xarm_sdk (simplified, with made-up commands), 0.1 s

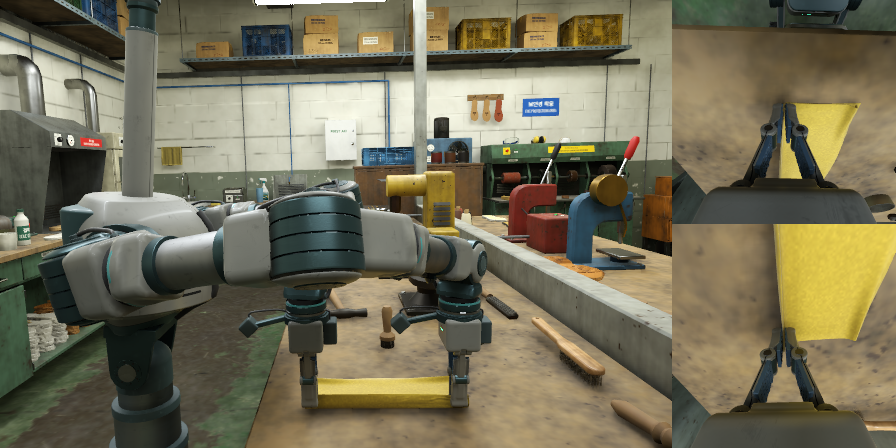R 563 -134 873, -1 0 -100, 2 100 0, 2. L 327 -130 875, 0 1 -100, 1 100 1, 3. Base. Camera 387 -846 1242, -1 99 -12, 100 1 -3
right.set_servo_cartesian([563.3, -133.9, 873.4, 179.9, -0.4, 178.9])
right.set_gripper_position(21)
left.set_servo_cartesian([326.8, -130.0, 875.4, 179.6, 0.2, 179.3])
left.set_gripper_position(22)
base.move(0.0, 0.0, 0.0)

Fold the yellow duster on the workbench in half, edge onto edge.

right.set_servo_cartesian([562.7, -137.4, 868.8, 180.1, -0.4, 179.0])
right.set_gripper_position(0)
left.set_servo_cartesian([326.3, -133.8, 870.7, 180.0, 0.4, 179.3])
left.set_gripper_position(38)
base.move(0.0, 0.1, 0.0)
